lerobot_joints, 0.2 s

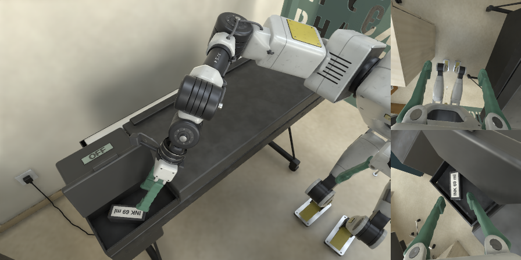R joints -26 140 74 80 -70 -8 171, 837 -392 100, 54 -10 -84, -59 -76 -29, 59. L joints 170 3 -85 107 -84 39 -162, 439 -7 177, -2 0 -100, 0 -100 0, 124. Torso joints 176. Camera 922 -59 765, -39 -49 -78, -77 63 -1
{"right_j1.pos": -26.0, "right_j2.pos": 140.1, "right_j3.pos": 74.1, "right_j4.pos": 80.0, "right_j5.pos": -69.8, "right_j6.pos": -8.4, "right_j7.pos": 171.4, "right_grip.pos": 48, "left_j1.pos": 169.6, "left_j2.pos": 3.4, "left_j3.pos": -84.9, "left_j4.pos": 107.5, "left_j5.pos": -83.7, "left_j6.pos": 38.7, "left_j7.pos": -161.9, "left_grip.pos": 100, "t1.pos": 176.4}

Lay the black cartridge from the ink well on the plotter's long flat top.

{"right_j1.pos": -31.0, "right_j2.pos": 142.5, "right_j3.pos": 77.7, "right_j4.pos": 75.0, "right_j5.pos": -70.7, "right_j6.pos": -13.5, "right_j7.pos": 172.4, "right_grip.pos": 47, "left_j1.pos": 169.7, "left_j2.pos": 3.4, "left_j3.pos": -84.8, "left_j4.pos": 107.4, "left_j5.pos": -83.8, "left_j6.pos": 38.8, "left_j7.pos": -161.9, "left_grip.pos": 100, "t1.pos": 175.7}
